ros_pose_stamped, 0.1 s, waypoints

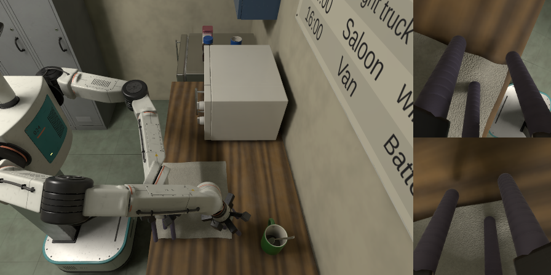R 834 -285 883, 41 1 -91, 46 -87 20, 58. L 577 -318 885, 6 -49 -87, -81 -54 25, 58. Camera 725 -676 1842, 1 66 -75, 100 -1 0
right_pose: {position: {x: 0.8340, y: -0.2853, z: 0.8831}, orientation: {x: 0.945, y: 0.253, z: 0.203, w: 0.051}}
right_gripper: {position: 0.0575}
left_pose: {position: {x: 0.5770, y: -0.3182, z: 0.8846}, orientation: {x: 0.865, y: -0.432, z: 0.140, w: 0.213}}
left_gripper: {position: 0.0584}

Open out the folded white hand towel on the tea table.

right_pose: {position: {x: 0.8338, y: -0.2865, z: 0.8804}, orientation: {x: 0.944, y: 0.254, z: 0.204, w: 0.054}}
left_pose: {position: {x: 0.5764, y: -0.3192, z: 0.8830}, orientation: {x: 0.863, y: -0.434, z: 0.141, w: 0.216}}
left_gripper: {position: 0.0583}
